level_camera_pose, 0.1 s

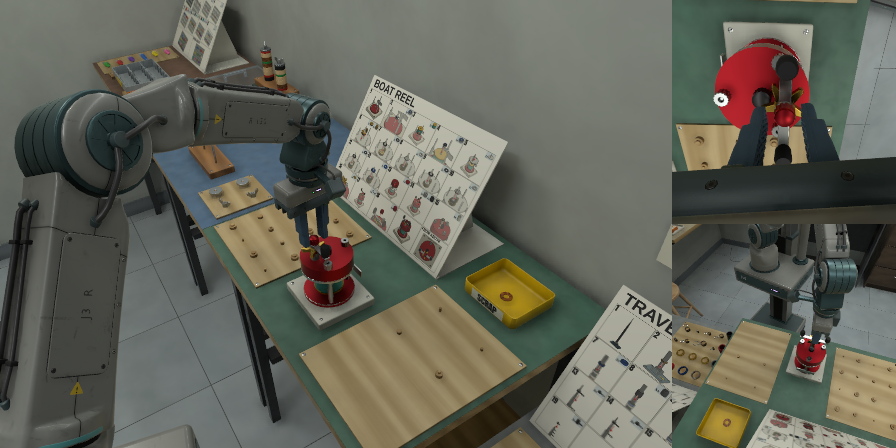R -70 570 716, 0 100 -1, -79 -1 -61, 29. Camera 731, -3 61 79, 100 5 0
R482643429500600499421499439029

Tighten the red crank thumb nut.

R482643429499600499459499409029
